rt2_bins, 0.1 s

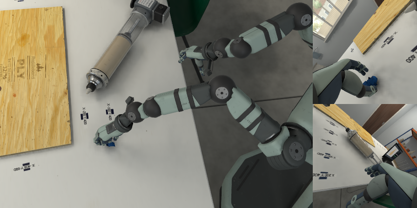R 523 76 136, 0 0 -100, 100 0 0, 81, tips 13 -10 103, 18 89 104, 3 89 105, -11 90 102. L 615 458 30, 0 0 -100, -64 -77 0, 41, tips 13 -13 105, 20 -67 106, 5 -66 105, -9 -33 55. Camera 38 1114 1679, 27 -45 -85, -81 -58 5

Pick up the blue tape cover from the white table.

0 128 128 128 128 128 128 0 128 128 128 128 128 128 128 128 128 128 128 128 128 127 124 128 128 128 124 128 128 128 128 128 128 128 128 128 128 128 128
